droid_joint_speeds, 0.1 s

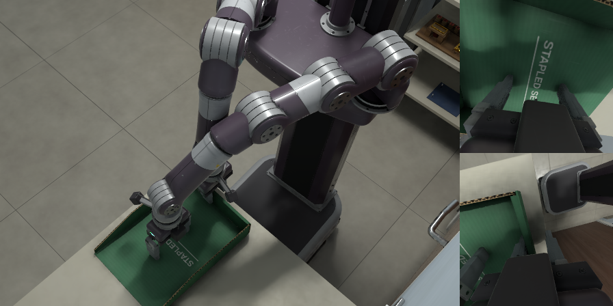R joints -26 71 -8 104 11 18 111, 394 -9 889, -11 1 -99, -99 8 11, 37. L joints -21 90 -6 48 0 47 109, 566 -6 875, 0 0 -100, 100 -3 0, 94. Torso joints 853. Base. Camera 964 441 2192, -44 -32 -84, -65 76 5

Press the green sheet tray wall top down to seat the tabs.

[0.00, 0.00, 0.00, 0.00, 0.00, 0.00, 0.00, 0.63, 0.00, 0.00, 0.00, 0.00, 0.00, 0.00, 0.00, 0.00, 0.000, 0.000, 0.000, 0.00]
